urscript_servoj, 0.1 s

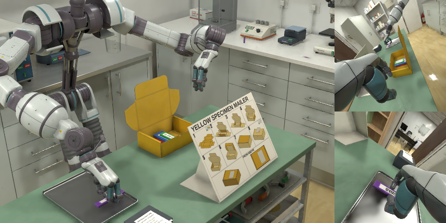R joints 99 58 -108 77 70 -33 35, 827 -484 900, 0 0 -100, 100 -2 0, 9, tips 24 37 133, 26 77 135, 9 55 81. L joints 58 52 -30 105 91 -80 -35, 652 246 1084, 3 -8 -100, -32 94 -9, 44, tips 21 -26 153, 30 -90 155, 6 -90 154. Torso joints 528. Base. Camera 1962 -1328 1905, -63 65 -42, 72 69 -2
servoj([1.7256, 1.0120, -1.8783, 1.3374, 1.2157, -0.5762, 0.6118]) # right
rq_move(236) # right
set_thumb([0.024, 0.037, 0.133]) # right
set_index([0.026, 0.077, 0.135]) # right
set_middle([0.009, 0.055, 0.081]) # right
servoj([1.0048, 0.9018, -0.5161, 1.8312, 1.5891, -1.3887, -0.6099]) # left
rq_move(161) # left
set_thumb([0.021, -0.026, 0.153]) # left
set_index([0.030, -0.090, 0.155]) # left
set_middle([0.006, -0.090, 0.154]) # left
set_torso([0.528])
set_base([0.000, 0.000, 0.0000])

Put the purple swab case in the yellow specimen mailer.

servoj([1.7363, 1.0173, -1.8714, 1.3450, 1.2246, -0.5923, 0.6022]) # right
rq_move(255) # right
set_thumb([0.025, 0.040, 0.132]) # right
set_index([0.027, 0.075, 0.134]) # right
set_base([0.000, 0.000, -0.0001])
